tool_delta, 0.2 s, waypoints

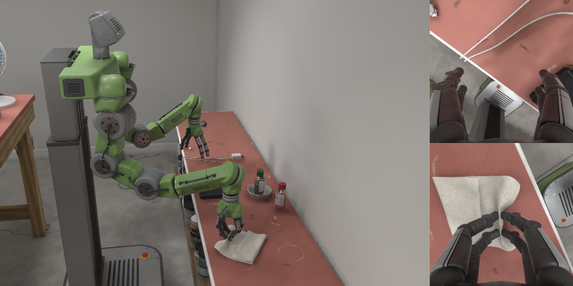R 72 915 1256, 0 100 0, -93 0 38, 0, tips 19 -10 147, 18 5 147, -18 6 147, -18 -9 147. L -88 873 1902, 0 100 0, 75 0 -66, 126, tips 18 74 147, 18 -74 147, -18 -74 147, -18 74 147. Camera 956, 1 40 92, 100 -2 0

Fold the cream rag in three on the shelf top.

R502478480500500501500t500535476i500453460m500455461r500546462 L500499500500500500500
